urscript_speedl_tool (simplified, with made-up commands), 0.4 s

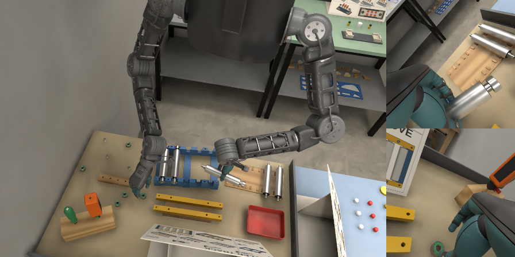R -139 1155 596, 0 100 0, -58 0 -81, 23, tips 15 21 124, 15 73 125, 7 43 74, -10 40 66. L 184 1045 617, -16 96 -24, -41 -29 -86, 26, tips 15 -27 124, 21 -68 125, 4 -68 125, -13 -68 121. Base. Camera 1211, 5 78 63, 100 -6 0

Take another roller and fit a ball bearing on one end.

right: speedl(in_tool([-0.003, -0.001, 0.073, 0.00, 0.00, 0.00]), a=5)
right: rq_move(194)
right: set_thumb([0.000, 0.000, 0.000])
right: set_index([0.000, 0.000, 0.000])
right: set_middle([0.000, 0.000, 0.000])
right: set_ring([0.000, 0.000, 0.000])
left: speedl(in_tool([0.000, 0.000, 0.000, 0.00, 0.00, 0.00]), a=5)
left: rq_move(225)
left: set_thumb([0.000, 0.000, 0.000])
left: set_index([0.000, 0.000, 0.000])
left: set_middle([0.000, 0.000, 0.000])
left: set_ring([0.000, 0.000, 0.000])
set_base([0.000, 0.000, 0.000])
